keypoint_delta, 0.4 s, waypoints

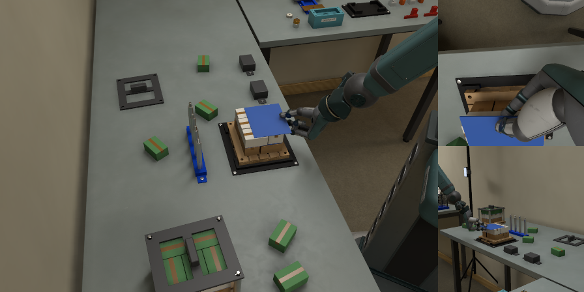R 171 681 743, -78 30 55, 18 95 -25, 0, tips 15 35 125, 16 53 126, 6 45 62. Base. Camera 769, 0 72 69, 100 1 0

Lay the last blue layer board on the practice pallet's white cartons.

R500500500499493502501507498t500495500i498510500m500499510 B500500500
